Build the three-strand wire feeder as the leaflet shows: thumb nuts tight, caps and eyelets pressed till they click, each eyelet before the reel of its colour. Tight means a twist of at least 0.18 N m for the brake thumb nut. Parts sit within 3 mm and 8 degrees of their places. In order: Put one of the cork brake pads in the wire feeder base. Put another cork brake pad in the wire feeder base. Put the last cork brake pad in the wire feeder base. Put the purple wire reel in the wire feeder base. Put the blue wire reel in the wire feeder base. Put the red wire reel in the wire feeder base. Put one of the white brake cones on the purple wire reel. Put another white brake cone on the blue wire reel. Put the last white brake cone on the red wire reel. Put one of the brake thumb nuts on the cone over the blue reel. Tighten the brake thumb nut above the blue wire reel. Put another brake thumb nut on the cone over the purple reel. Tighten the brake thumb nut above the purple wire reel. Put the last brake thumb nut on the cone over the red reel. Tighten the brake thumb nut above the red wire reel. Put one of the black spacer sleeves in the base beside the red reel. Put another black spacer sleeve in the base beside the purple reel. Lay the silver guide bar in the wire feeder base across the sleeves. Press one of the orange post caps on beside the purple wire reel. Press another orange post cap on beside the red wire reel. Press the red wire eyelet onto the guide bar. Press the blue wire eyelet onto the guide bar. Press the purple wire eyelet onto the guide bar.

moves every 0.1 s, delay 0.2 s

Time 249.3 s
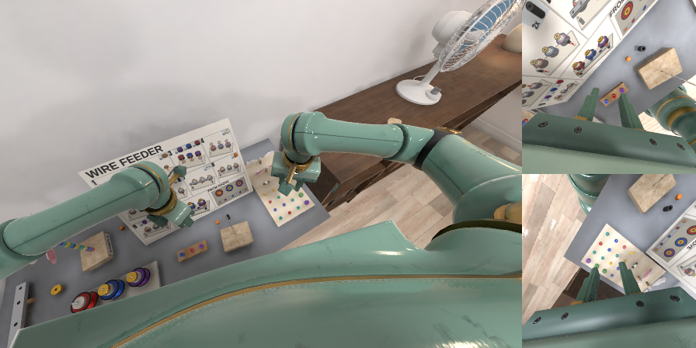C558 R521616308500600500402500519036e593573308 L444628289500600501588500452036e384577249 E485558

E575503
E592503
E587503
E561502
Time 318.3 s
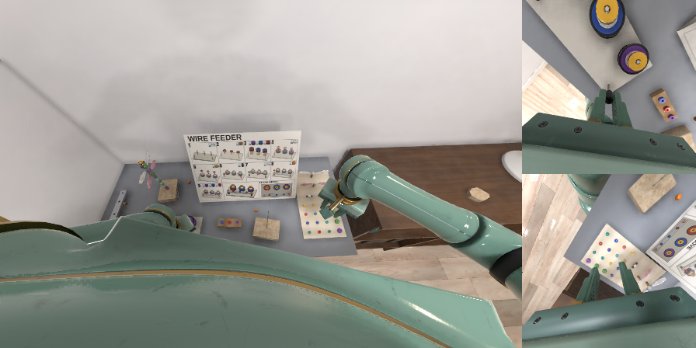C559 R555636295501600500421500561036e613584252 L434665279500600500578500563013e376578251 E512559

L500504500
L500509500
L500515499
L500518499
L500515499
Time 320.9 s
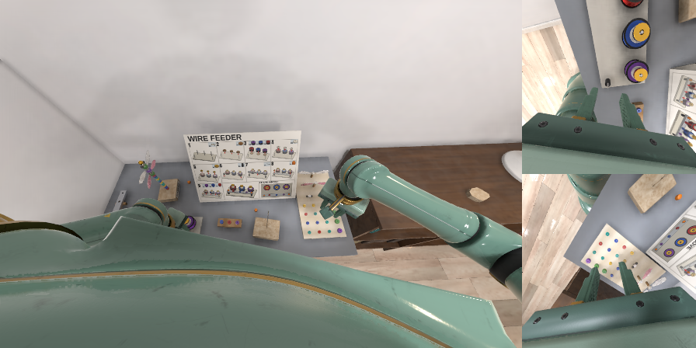C559 R555636295501600500421500561036e613584252 L433655279500600501534500594040e374574248 E512559

L494490503500482500500
L492493503500482500500
L490497504500482500500e496492498
L484505507500485501500e496493496
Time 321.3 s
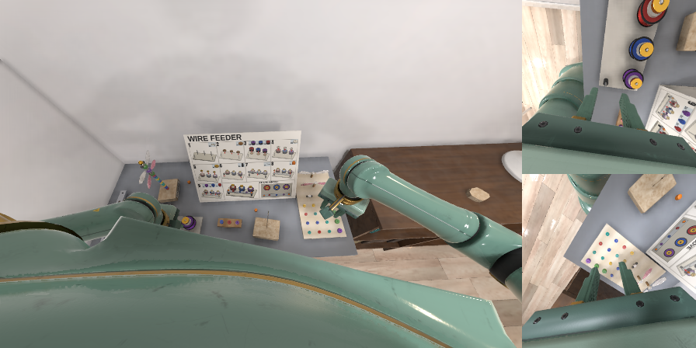C559 R555636295501600500421500561036e613584252 L431651280500600500507500600040e371570249 E512559

L477514510500487500500
L468519514500487500500
L461519517500485500500
L461511516500483500500
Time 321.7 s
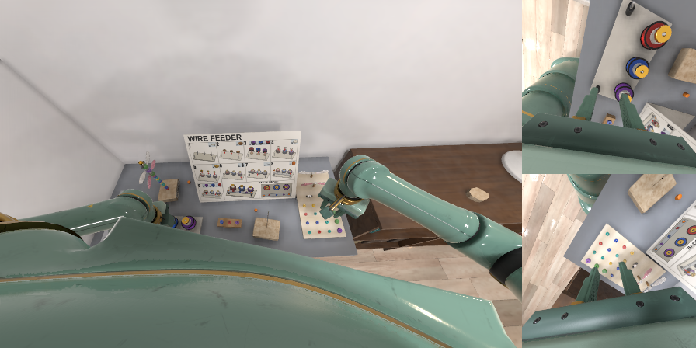C559 R555636295501600500421500561036e613584252 L422654284500600500484500599040e370567248 E512559

L463502513500483500500e493478506
L465496510500482500500e493474508
L467494510500482501500e494474509
L467493510500482501500e496485495
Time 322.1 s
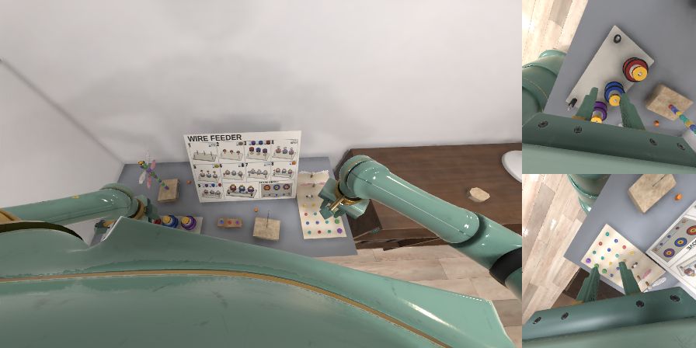C559 R555636295501600500421500561036e614584252 L406658290500600499459501591040e367559251 E512559

L465493509500481500500e499501477
L462495508500481500500e502512470
L460498510500482501500e505518473
L460502511500482501500e507522481
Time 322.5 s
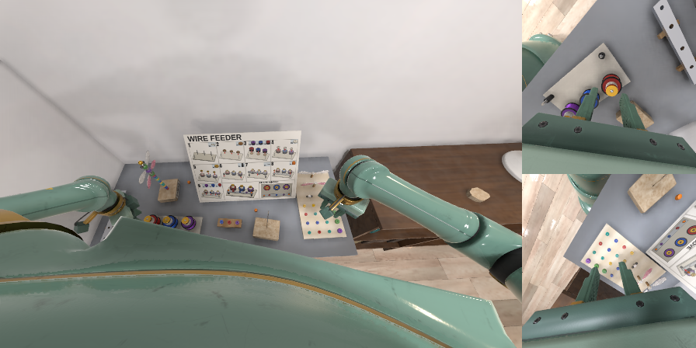C559 R555636295501600500421500561036e613584252 L391655294500600499435501576040e365553248 E512559

L460507512500482500500e506519493
L458512512500482500500e504514504
L456514511500482501500e504512511
L460516510500482501500
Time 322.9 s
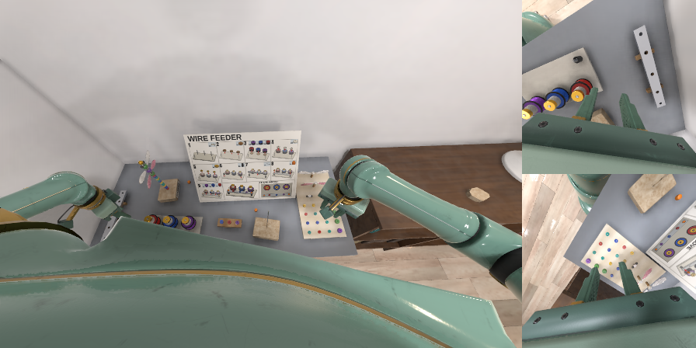C559 R555636295501600500421500561036e613584252 L373657299501600499417501555040e368561240 E512559

L466516509500482501500
L472516507501482501500
L477516506501482501500
L483516504500482501500
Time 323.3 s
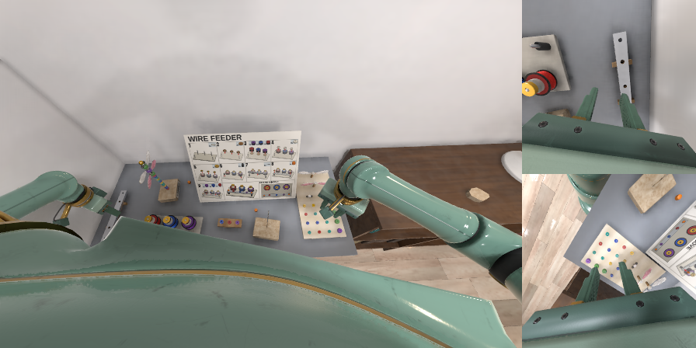C559 R555636295501600500421500561036e613584252 L357664304501600499405501530040e370567246 E512559

L488515502500482501500
L493514501500484501500
L497511501500487501500
L499506501500493501500
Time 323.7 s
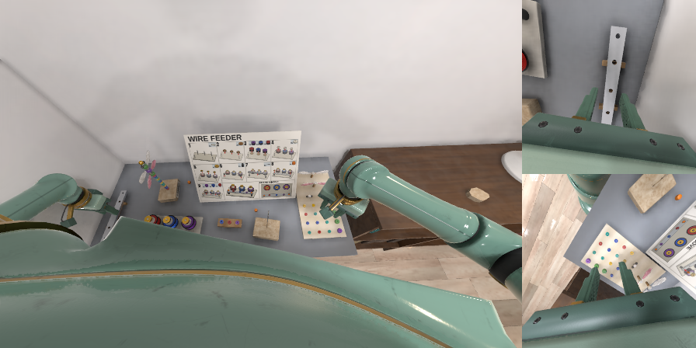C559 R555636295501600500421500561036e613584252 L351671305501600499400501504040e374575251 E512559

hold
hold
hold
L499505499
L499511499
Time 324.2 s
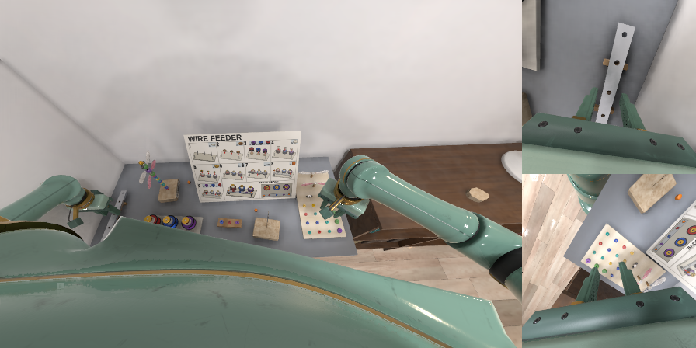C559 R555636295501600500421500561036e613584252 L350674306500600499400500494040e376578253 E512559

L500511499
L501507500
L501504500
hold
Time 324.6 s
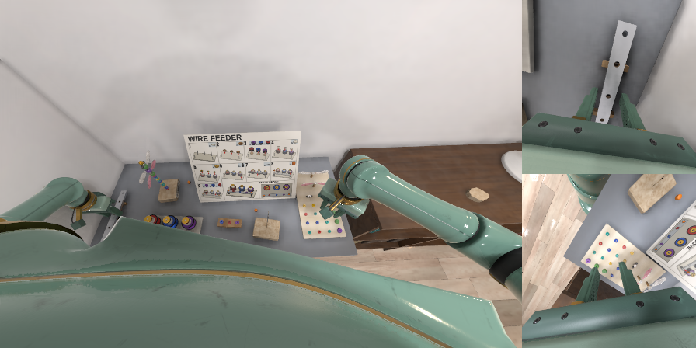C559 R555636295501600500421500561036e613584252 L350677305500600499400500495040e378581254 E512559

hold
L500500499500500500460
hold
hold
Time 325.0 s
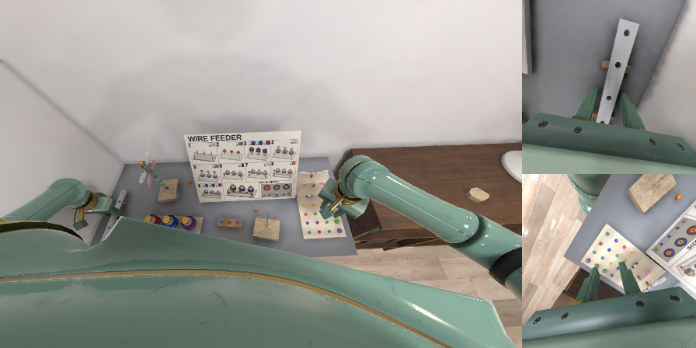C559 R555636295501600500421500561036e613584252 L350678305500600499400500495040e378581254 E512559

hold
L500498500
L500492500
L500485500500499500500
L505481498500493500500
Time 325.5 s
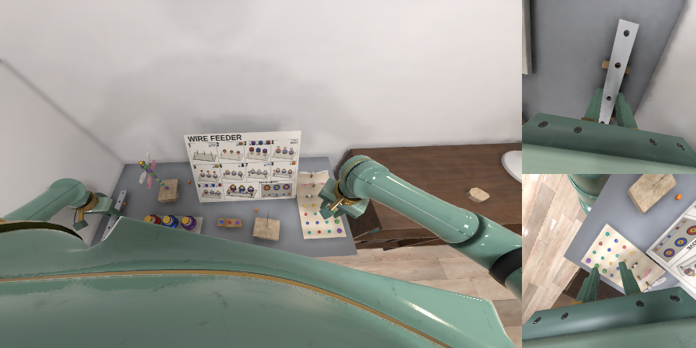C559 R555636295501600500421500561036e613584252 L350678305500600499400500495023e378581254 E512559

L511480495500487500500
L519481493500483499500
L524482491500482499500
L527485489500481499500
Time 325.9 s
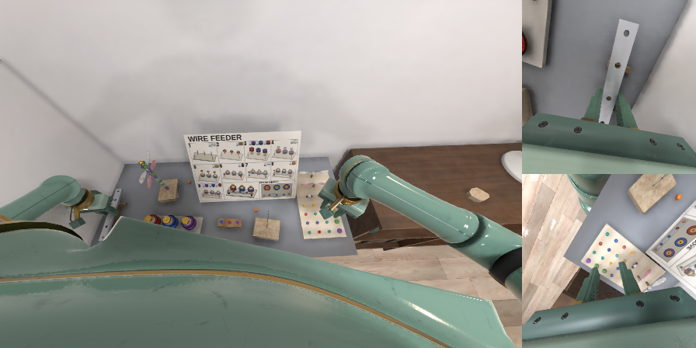C559 R555636295501600500421500561036e614584252 L352671304499600500401499484024e374574250 E512559

L527487489500482499500
L517492493500489499500
L506497497
hold
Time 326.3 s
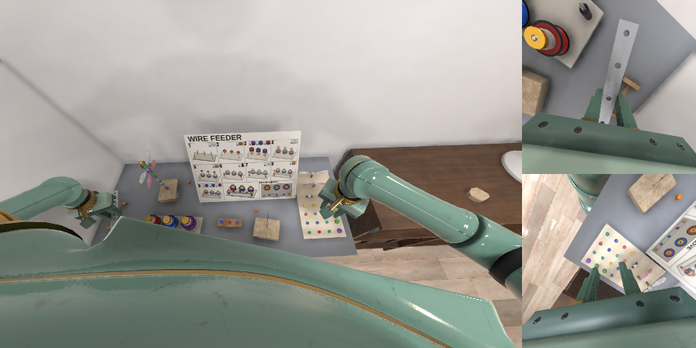C559 R555636295501600500421500561036e613584252 L363664300500600500409500458024e369565244 E512559

hold
hold
hold
L513496494500492501500
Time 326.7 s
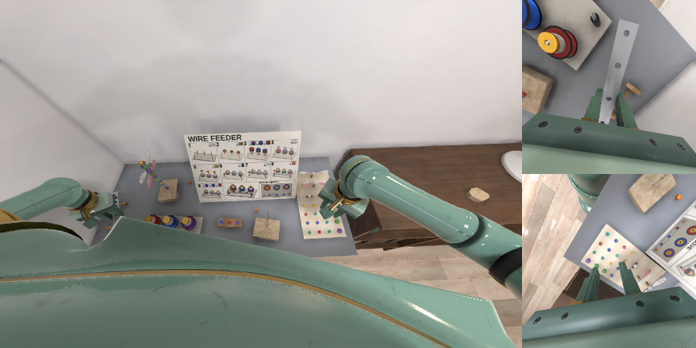C559 R555636295501600500421500561036e614584252 L365664299501600500411501455024e369564243 E512559

L526492489500484501500e499496487
L531492487500481500500e500497485
L531495487500481499500
L531497486500481499500
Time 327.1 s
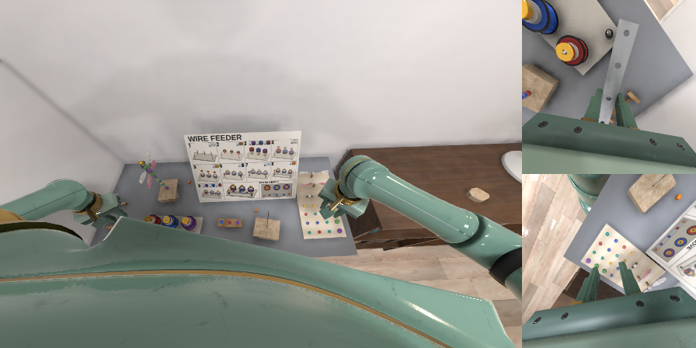C559 R555636295501600500421501561036e614584252 L372662297500600500418500442024e369563240 E512559

L531499485500481500500
L531500485500481500500
L530500486500481499500
L530501487500481499500
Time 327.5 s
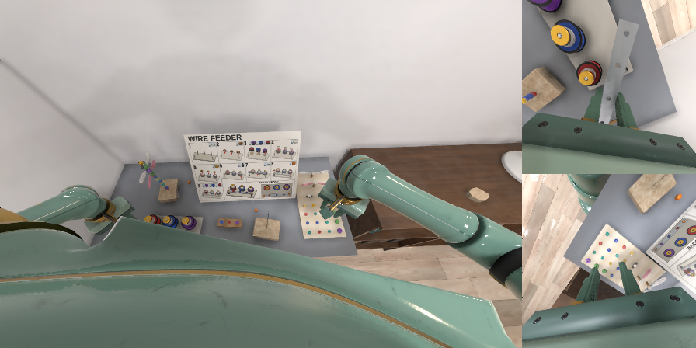C559 R555636295501600500421500561036e614584252 L385661291500600500438500421024e369564234 E512559

L530503487500481500500
L530503488500481500500
L531504488500481499500
L530505488500482499500
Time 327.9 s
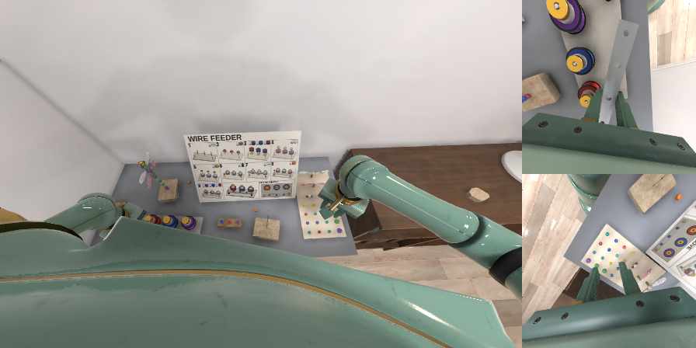C559 R555636295501600500421500561036e613584252 L398662285500600500463500407024e373569229 E512559

L526507489500482500500
L518508493500485500500
L510508496500490500500
L504505497500495500500
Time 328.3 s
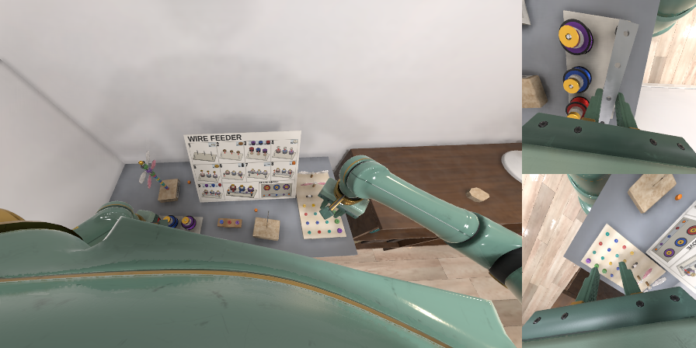C559 R555636295501600500421500561036e613584252 L410665281500600500490500400024e379577223 E512559

L501501499500498500500
hold
hold
L499500500
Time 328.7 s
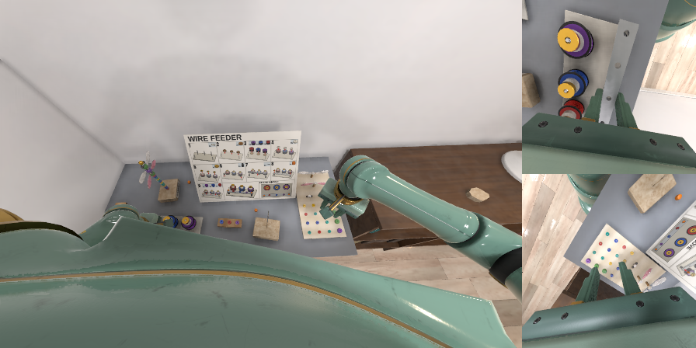C559 R555636295501600500421500561036e613584252 L412667280500600500497500400024e382580221 E512559

L499501501
L499502501
L499502500
L500502499
L500502499
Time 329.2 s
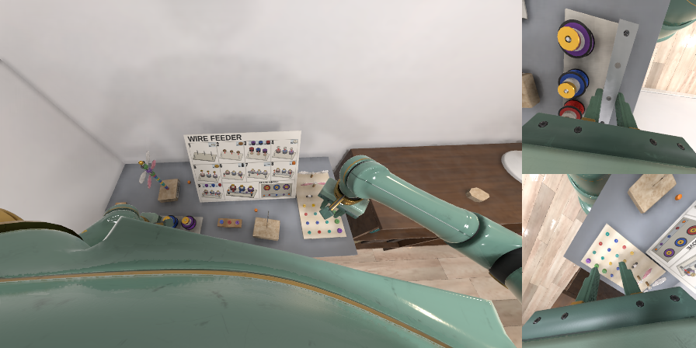C559 R555636295501600500421500561036e613584252 L412667280500600500497500400024e382581221 E512559

hold
L500500500
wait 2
L501502499
L502505499
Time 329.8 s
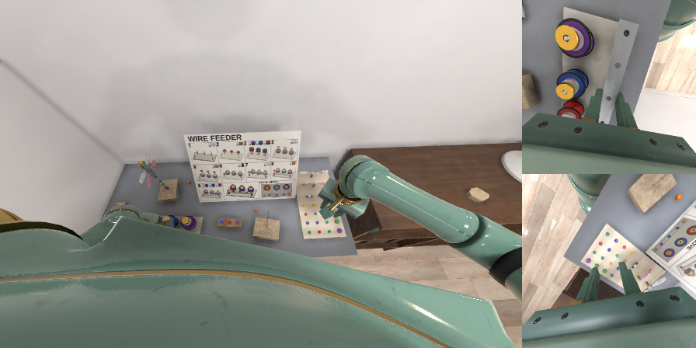C559 R555636295501600500421500561036e613584252 L411668280500600500497500400024e383581221 E512559

L501507499
L500506500
L500504500
L500503500500500500514
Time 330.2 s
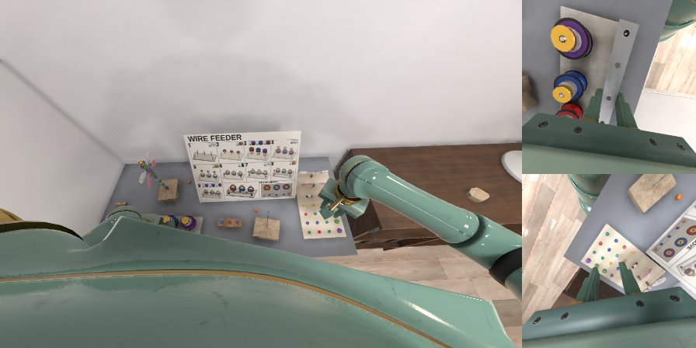C559 R555636295501600500421500561036e613584252 L412670280500600500497500400024e384582221 E512559

L500501500500500500510
L500499500
hold
hold
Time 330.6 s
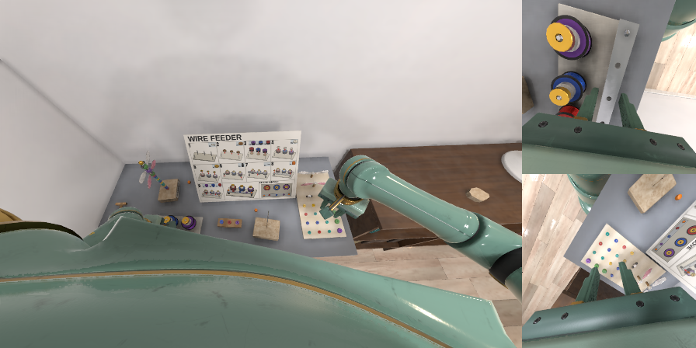C559 R555636295501600500421500561036e613584252 L412672280500600500497500400038e384583221 E512559

hold
L500491500
L501482501
L505481505500503500500
L511483511500506500496
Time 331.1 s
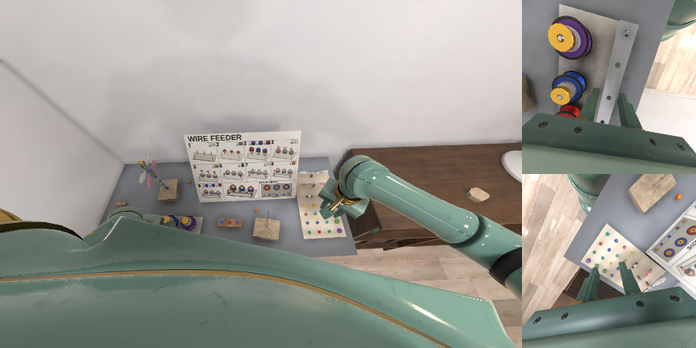C559 R555636295501600500421500561036e613584252 L412670280500600500497500400034e384582221 E512559

R500500500 L521484522500508500500
L530485530500509500500
L534486535500510500500
L536488536500511500500
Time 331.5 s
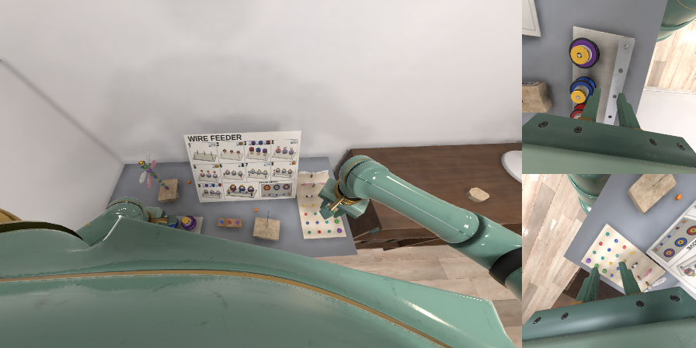C559 R555636295501600500421500561036e613584252 L417662285500600501490501401030e382582226 E512559

L538490535500511500500
L540491533500510500500
L542493530500510499500
L544495527500510499500
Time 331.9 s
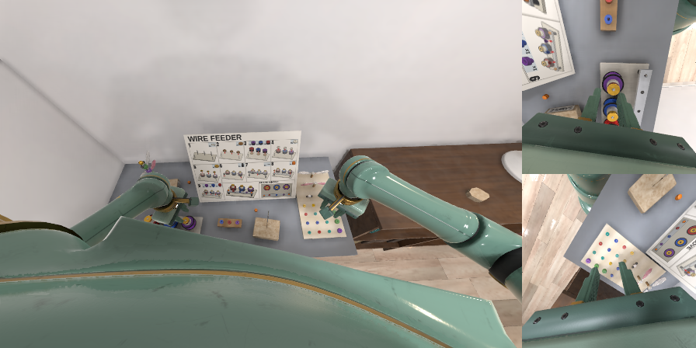C559 R555636295501600500421500561036e613584252 L433657300500600500474500404030e388593244 E512559

L547499522500510500500
L550502516500510500500
L551506509500509499500
L551509503500509499500
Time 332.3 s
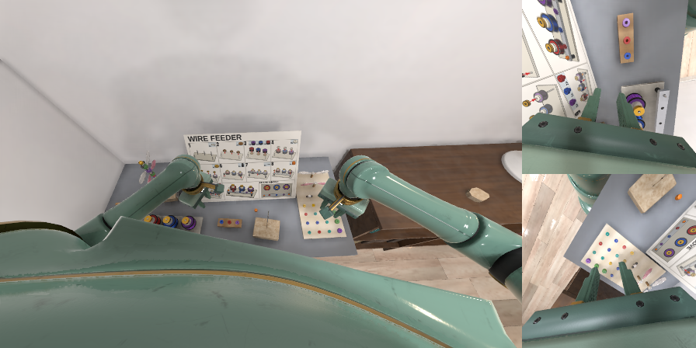C559 R555636295501600500421500561036e613584252 L452656312500600500459500409030e402602259 E512559

L551511499501509500500
L551513496501509500500
L549517494500509499500
L544521494500510499500
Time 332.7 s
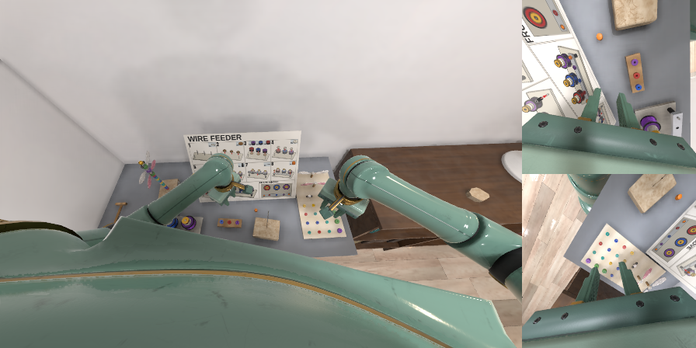C559 R555636295501600500421500561036e613584252 L474660314500600500447500415030e420608267 E512559

L533525496500509499500
L520527498501508499500
L510522499501505499500
L503515499500503499500
